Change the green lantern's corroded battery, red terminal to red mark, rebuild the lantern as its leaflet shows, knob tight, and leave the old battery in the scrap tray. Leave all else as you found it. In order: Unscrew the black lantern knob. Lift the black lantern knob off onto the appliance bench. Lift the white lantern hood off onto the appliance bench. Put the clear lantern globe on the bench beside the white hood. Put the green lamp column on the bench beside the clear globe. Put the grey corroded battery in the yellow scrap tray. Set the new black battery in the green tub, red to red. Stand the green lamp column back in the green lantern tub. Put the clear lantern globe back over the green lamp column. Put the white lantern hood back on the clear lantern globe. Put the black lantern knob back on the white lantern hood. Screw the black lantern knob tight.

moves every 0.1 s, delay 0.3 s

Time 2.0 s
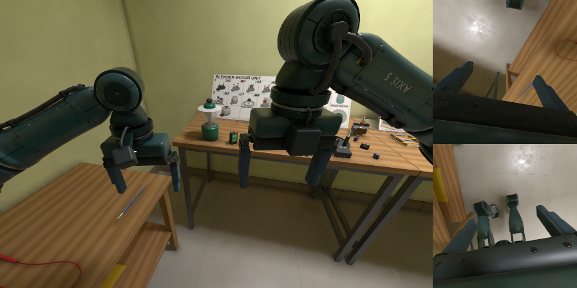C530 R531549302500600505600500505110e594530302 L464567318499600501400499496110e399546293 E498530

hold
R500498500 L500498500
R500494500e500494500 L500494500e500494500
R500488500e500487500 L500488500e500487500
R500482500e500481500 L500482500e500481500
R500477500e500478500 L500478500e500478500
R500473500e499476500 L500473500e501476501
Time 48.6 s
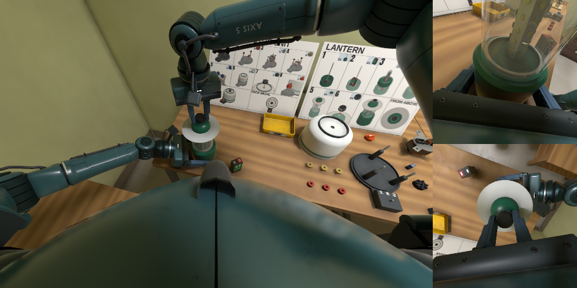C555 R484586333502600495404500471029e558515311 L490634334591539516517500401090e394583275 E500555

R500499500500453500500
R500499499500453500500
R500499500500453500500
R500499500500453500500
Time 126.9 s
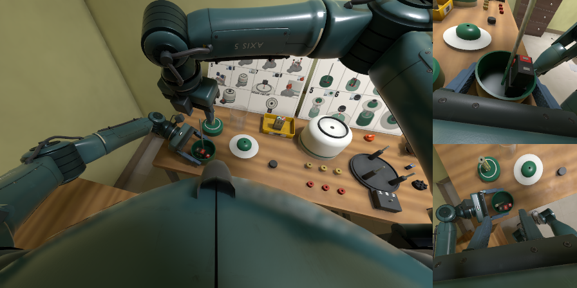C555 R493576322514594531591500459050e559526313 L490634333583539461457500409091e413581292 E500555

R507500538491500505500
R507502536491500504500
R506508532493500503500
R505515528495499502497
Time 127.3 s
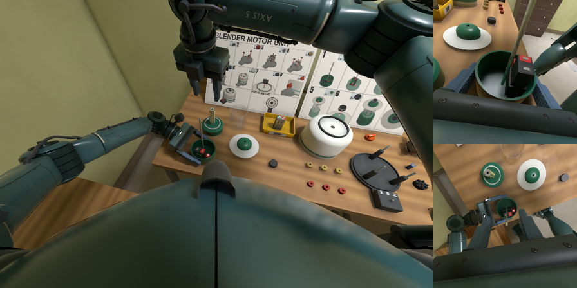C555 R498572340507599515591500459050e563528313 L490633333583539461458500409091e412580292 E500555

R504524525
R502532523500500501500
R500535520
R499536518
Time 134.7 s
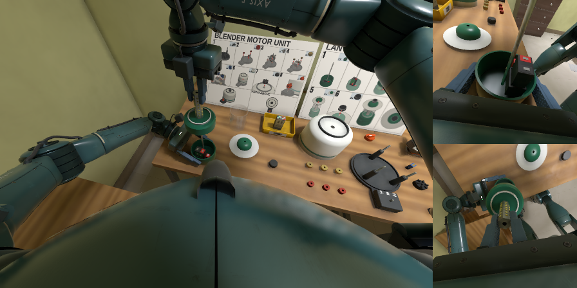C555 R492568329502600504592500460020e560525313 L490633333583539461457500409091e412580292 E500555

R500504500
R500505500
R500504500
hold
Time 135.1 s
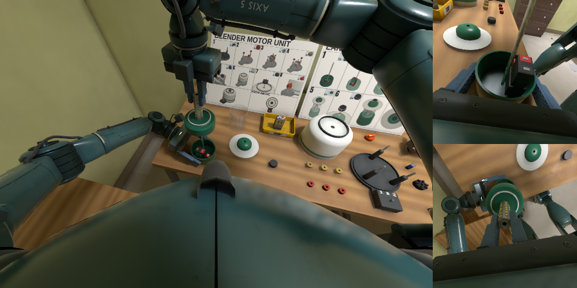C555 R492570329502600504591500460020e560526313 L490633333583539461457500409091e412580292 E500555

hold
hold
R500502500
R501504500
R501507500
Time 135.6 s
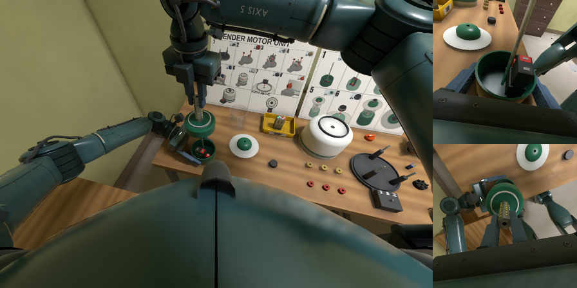C555 R492571329502600504592500460020e560526313 L490633333583539461457500409091e412580292 E500555

R500508500
R499508500
R499508499
R500509499
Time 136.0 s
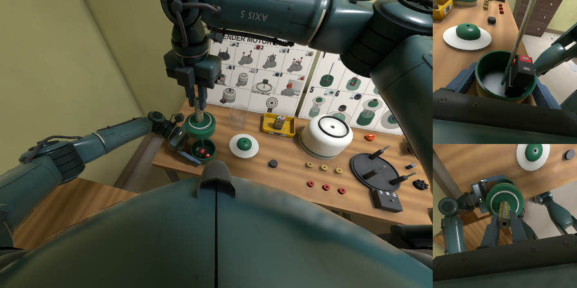C555 R492573329502600504592500460020e561527314 L490633333583539461457500409091e412580292 E500555

R500509500
R500510501
R500511501
R501513500
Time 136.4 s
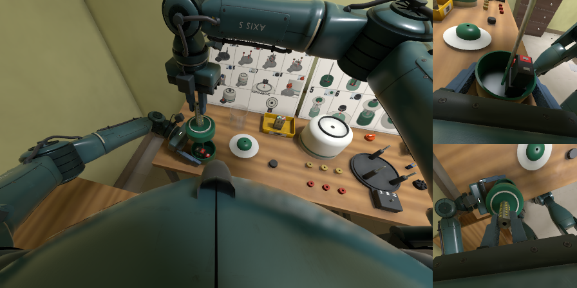C555 R492577328502600504592500460020e561529314 L490633333583539461457500409091e412580292 E500555

R501513500
R501513500
R500513501
R500515501
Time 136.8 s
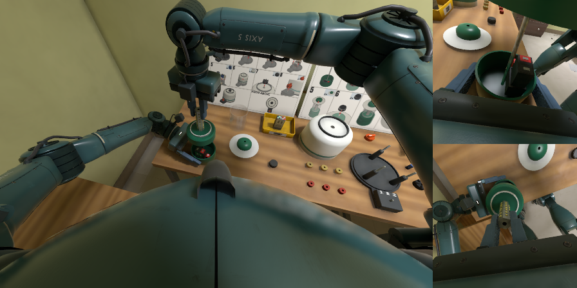C555 R492582329502600504592500460020e561532314 L490633333583539461457500409091e412580292 E500555

R501515500
R501514500
R500514500
R499515500
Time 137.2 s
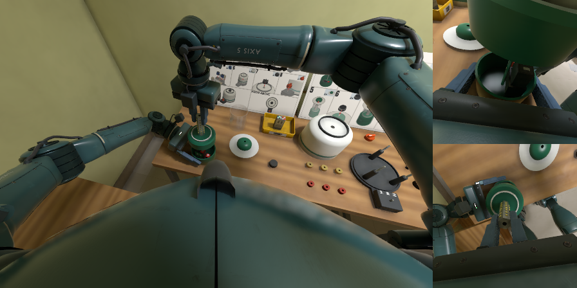C555 R492589329502600504592500460020e561535314 L490633333583539461457500409091e412580292 E500555

R499515500
R500515500
R501515501
R501511501
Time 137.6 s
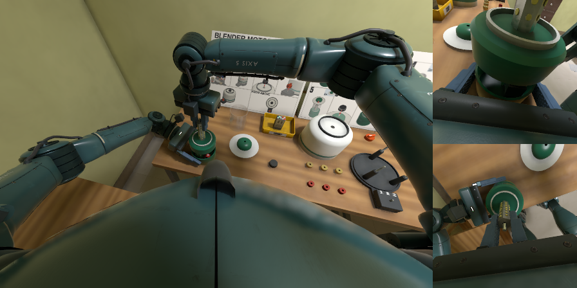C555 R492595329502600504592500460020e561538314 L490633333583539461457500409091e412580292 E500555

R500507500
R500504500
hold
hold
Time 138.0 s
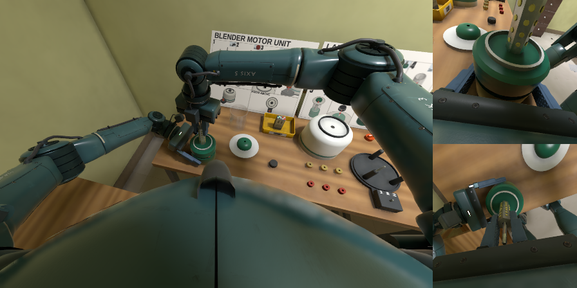C555 R492600329502600504592500460020e561541314 L490633333583539461458500409091e412580292 E500555

hold
R500501500
R500503500
R500504500
R500503500
R500503500
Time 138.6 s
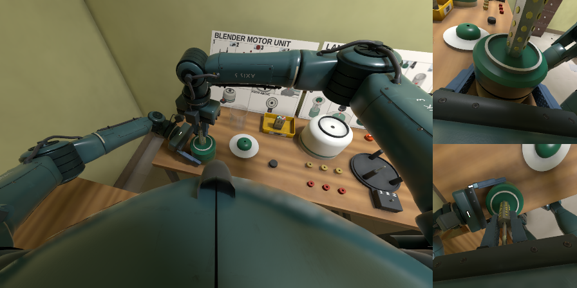C555 R492602329502600504592500460020e561542314 L490633333583539461458500409091e412580292 E500555

R500504500
hold
hold
R499502499
R499501499500500500525
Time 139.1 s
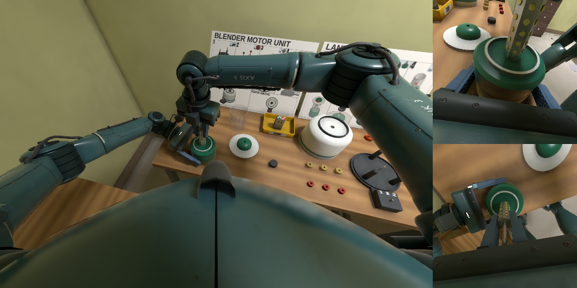C555 R492603329502600504592500460020e561543314 L490633333583539461458500409091e412580293 E500555

R499500499
hold
hold
hold
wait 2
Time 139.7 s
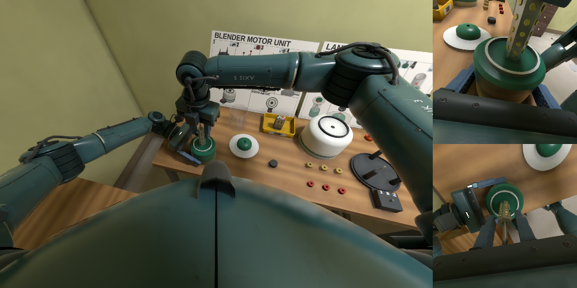C555 R492603329502600504591500460040e561543314 L490633333583539461457500409091e412580292 E500555

hold
R501492500500500500503
R501482501500500500507
R501473501
R501469500500500500504
R500466500
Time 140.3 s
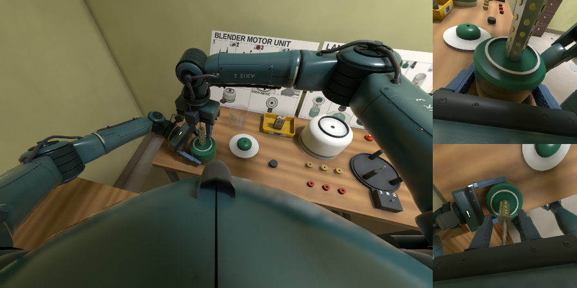C555 R492600329502600504592500460051e561542314 L490633333583539461457500409091e412580292 E500555

R501467501500500500504
R503470503
R506475507500500500510
R512483514500499499500
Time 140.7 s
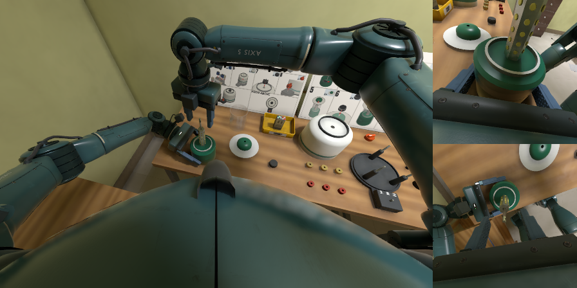C555 R492587329501600505592501460059e561535314 L490633333583539461457500409091e412580292 E500555

R518490520500498500511
R523495525500497500500
R525498528500497500511
R525500529500497500500
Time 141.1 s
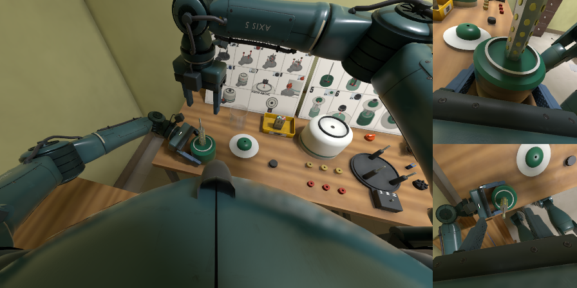C555 R496577333502600505592500461074e563530314 L490633333583539461458500409091e412580292 E500555

R525502529500497500506
R525508526500497500500
R523514523500497500500
R520521521500497500500
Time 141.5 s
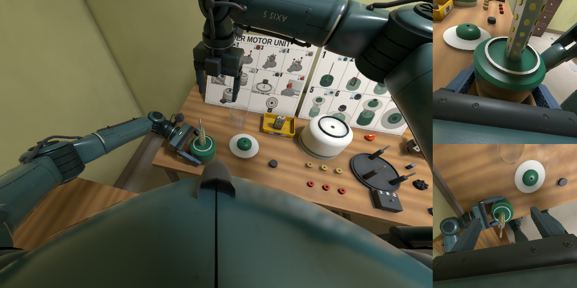C555 R507576345501600504594500465094e569530313 L490633333583539461458500409091e412580292 E500555

R518526521501497499500
R517528520501497499500
R517527520500497500500
R517527520
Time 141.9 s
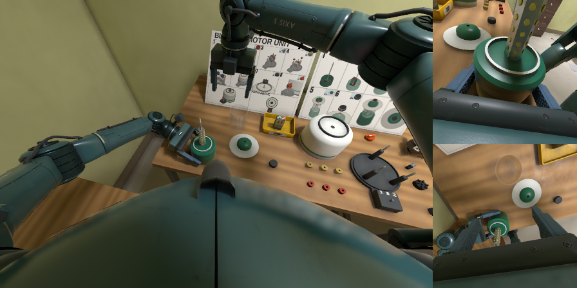C555 R516583355501600504595500469094e572533313 L490633333583539461458500409091e412580292 E500555

R516528520500498500500
R513528516501498500500
R509526512501498500500
R505525506
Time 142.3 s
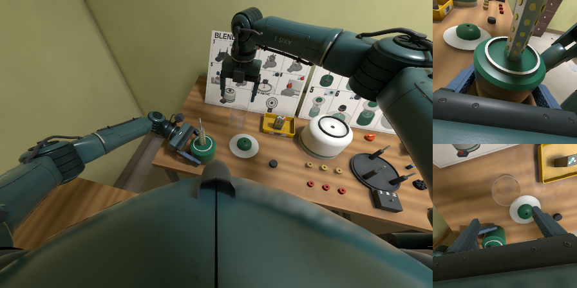C555 R524595364501600504596500473094e572539313 L490633333583539461458500409091e412580292 E500555

R502523503
R501523501
R501523500
R500522500
